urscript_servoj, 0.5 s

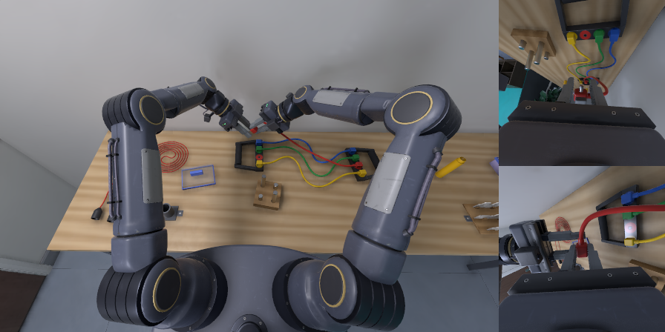R joints 8 52 20 79 12 41 6, 594 -16 207, 14 69 -71, -14 -69 -71, 21. L joints -3 63 3 57 24 69 73, 599 8 186, -15 -69 -70, 98 -21 0, 30. Torso joints 584. Base. Camera 45 1 785, 55 1 -84, 1 -100 0
servoj([0.1320, 0.9042, 0.3518, 1.3829, 0.2051, 0.7114, 0.0977]) # right
rq_move(207) # right
servoj([-0.0460, 1.1004, 0.0501, 0.9981, 0.4170, 1.2061, 1.2759]) # left
rq_move(185) # left
set_torso([0.584])
set_base([0.000, 0.000, 0.0000])

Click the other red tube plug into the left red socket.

servoj([0.1324, 0.9042, 0.3522, 1.3832, 0.2050, 0.7113, 0.0968]) # right
rq_move(255) # right
servoj([-0.0270, 1.0492, 0.0404, 0.9779, 0.4017, 1.2792, 1.2761]) # left
set_base([0.000, 0.000, -0.0001])
